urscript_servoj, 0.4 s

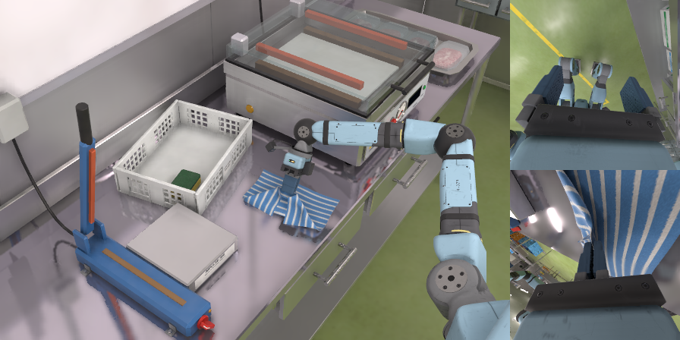R joints 59 115 -74 88 137 -74 4, 321 -790 903, 34 43 -83, -51 -66 -55, 2. L joints 89 9 -65 86 87 -115 76, 575 -14 1031, 0 0 -100, 0 -100 0, 94. Torso joints 119. Camera 609 420 2071, -11 -74 -66, -99 15 1
servoj([1.0379, 2.0019, -1.2842, 1.5368, 2.3913, -1.2913, 0.0670]) # right
rq_move(249) # right
servoj([1.5505, 0.1571, -1.1271, 1.4991, 1.5153, -2.0090, 1.3252]) # left
rq_move(0) # left
set_torso([0.119])

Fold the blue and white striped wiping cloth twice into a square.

servoj([1.0144, 1.9922, -1.2625, 1.5803, 2.2812, -1.2643, 0.1391]) # right
rq_move(255) # right
servoj([1.5492, 0.1575, -1.1278, 1.4998, 1.5144, -2.0079, 1.3250]) # left
set_torso([0.120])
